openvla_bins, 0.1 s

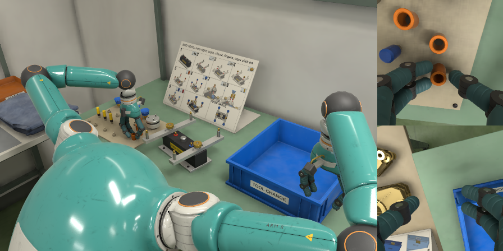R 318 167 835, 5 85 52, -61 -39 69, 51, tips 0 -34 145, 12 34 147, -12 34 147. L -216 35 1401, 4 85 52, 81 28 -52, 19, tips 0 19 145, 12 -17 146, -12 -18 146. Camera 774, -4 -85 -52

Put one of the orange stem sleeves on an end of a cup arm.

128 128 128 128 128 128 102 128 128 128 128 128 128 128 128 128 128 128 128 128 128 128 26 128 128 128 128 128 128 128 129 129
